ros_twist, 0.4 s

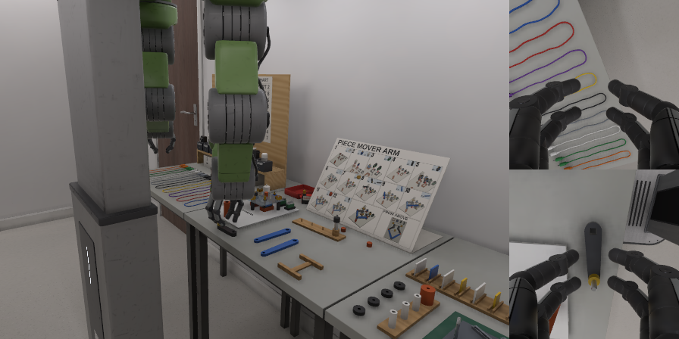R 249 97 43, 0 0 -100, -100 -10 0, 32, tips 18 -24 147, 18 24 147, -18 24 147, -18 -24 146. L 236 550 194, 0 0 -100, -91 42 0, 30, tips 18 23 147, 18 -23 147, -18 -23 146, -18 23 147. Base. Camera -314 -778 480, 59 76 -25, 79 -61 2

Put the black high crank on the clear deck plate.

right_twist: {linear: {x: 0.001, y: 0.002, z: -0.068}, angular: {x: 0.02, y: 0.00, z: -0.02}}
right_gripper: {position: 0.032}
right_thumb: {thumb_x: 0.000, thumb_y: 0.000, thumb_z: 0.000}
right_index: {index_x: 0.000, index_y: 0.000, index_z: 0.000}
right_middle: {middle_x: 0.000, middle_y: 0.000, middle_z: 0.000}
right_ring: {ring_x: 0.000, ring_y: 0.000, ring_z: 0.000}
left_twist: {linear: {x: -0.001, y: -0.001, z: 0.001}, angular: {x: 0.00, y: 0.00, z: 0.00}}
left_gripper: {position: 0.030}
left_thumb: {thumb_x: 0.000, thumb_y: 0.000, thumb_z: 0.000}
left_index: {index_x: 0.000, index_y: 0.000, index_z: 0.000}
left_middle: {middle_x: 0.000, middle_y: 0.000, middle_z: 0.000}
left_ring: {ring_x: 0.000, ring_y: 0.000, ring_z: 0.000}
cmd_vel: {linear: {x: 0.000, y: 0.000}, angular: {z: 0.000}}
